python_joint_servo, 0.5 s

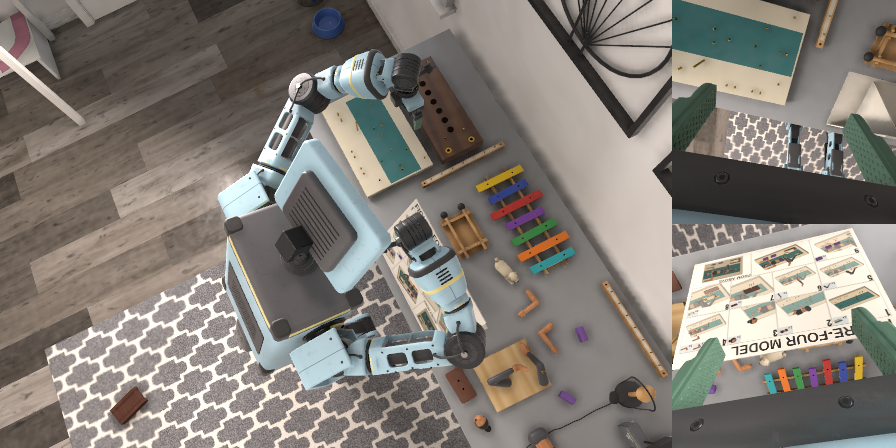R joints 122 26 -62 113 -65 115 -85, 351 -101 409, 0 0 -100, 0 100 0, 110. L joints 126 39 -77 75 97 -115 39, 544 287 408, 0 0 -100, 0 -100 0, 110. Torso joints 459. Base. Camera 161 -439 1926, 3 32 -95, 89 -44 -12
right.servo_j([2.131, 0.458, -1.085, 1.964, -1.137, 2.012, -1.491])
right.gripper.move(0.110)
left.servo_j([2.208, 0.676, -1.351, 1.306, 1.695, -2.008, 0.682])
left.gripper.move(0.110)
torso.move(0.459)
base.move(0.000, 0.000, 0.000)

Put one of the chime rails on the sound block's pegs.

right.servo_j([2.130, 0.459, -1.084, 1.964, -1.138, 2.012, -1.492])
left.servo_j([2.208, 0.674, -1.351, 1.304, 1.694, -2.009, 0.682])
base.move(0.014, -0.088, 0.109)
